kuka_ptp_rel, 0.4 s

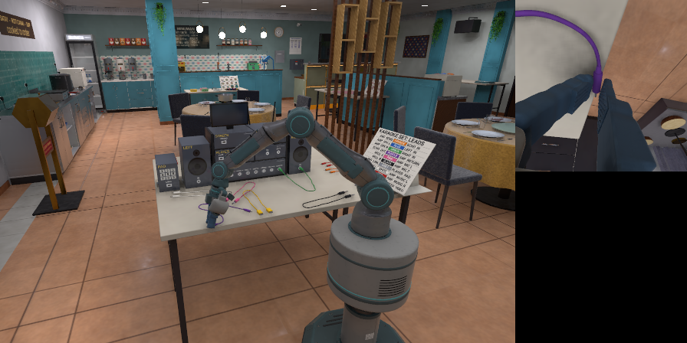R joints -70 43 87 19 40 -40, 218 648 814, -12 26 -96, -99 -12 9, 13. Torso joints 65. Base. Camera -973 705 1511, 91 -20 -36, -22 -98 -1

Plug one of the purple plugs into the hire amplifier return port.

PTP_REL {A1 -2.49, A2 -1.72, A3 3.98, A4 -10.56, A5 -6.68, A6 8.71}
GRIP(13.1)
